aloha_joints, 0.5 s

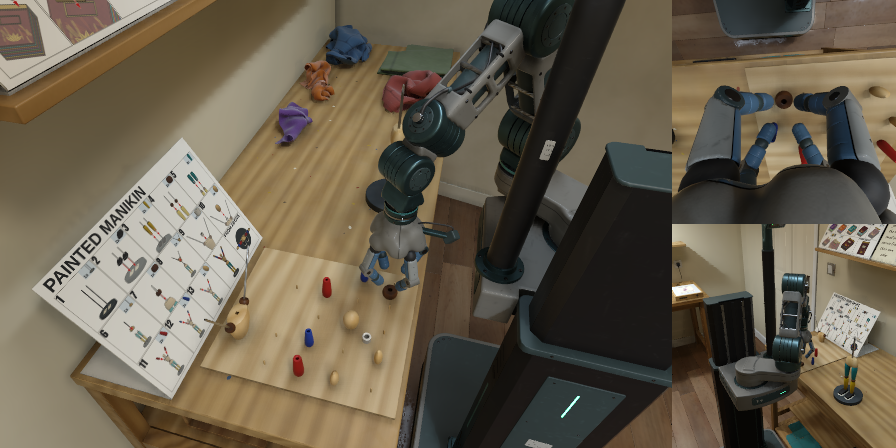R joints -53 -84 20 121 0 39 5, -81 357 80, 0 0 -100, -67 74 0, 43, tips 0 -32 157, 31 0 157, 0 30 157, -30 0 157. Torso joints 594. Base. Camera -670 307 758, 70 20 -68, 28 -96 0
[-0.919, -1.469, 0.341, 2.118, -0.003, 0.682, 0.088, 0.27, 0.000, -0.032, 0.157, 0.031, 0.000, 0.157, 0.000, 0.030, 0.157, -0.030, 0.000, 0.157, 0.594, 0.000, 0.000, 0.000]

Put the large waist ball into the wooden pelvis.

[-0.925, -1.467, 0.456, 2.128, -0.003, 0.555, 0.091, 0.25, 0.000, -0.029, 0.157, 0.028, 0.000, 0.156, 0.000, 0.027, 0.156, -0.027, 0.000, 0.156, 0.594, 0.000, 0.000, 0.000]
